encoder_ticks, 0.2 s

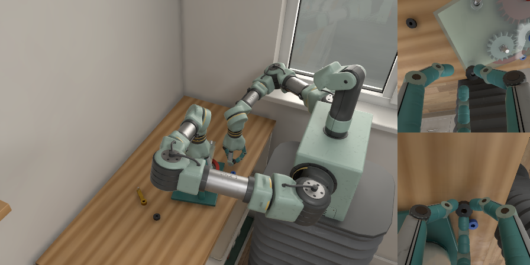R joints 77 47 -100 123 -136 95 76, 389 -204 915, -1 0 -100, -90 43 1, 21, tips 0 -18 147, 17 9 146, -16 9 146. L joints 101 20 -100 108 -112 98 -16, 442 42 1063, 0 0 -100, 30 -95 0, 36, tips 0 26 147, 23 -13 146, -22 -13 146. Torso joints 455. Base. Camera 34 899 2039, 33 -69 -64, -90 -43 0
2929,2580,910,3445,497,3125,2911,21,0,-18,147,17,9,146,-16,9,146,3192,2278,912,3276,768,3158,1870,36,0,26,147,23,-13,146,-22,-13,146,455,0,0,2048

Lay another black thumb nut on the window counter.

2893,2578,910,3432,468,3107,2961,6,0,-8,142,3,1,139,-2,1,139,3201,2255,917,3284,784,3153,1807,36,0,26,147,23,-13,147,-23,-13,147,455,0,0,2048
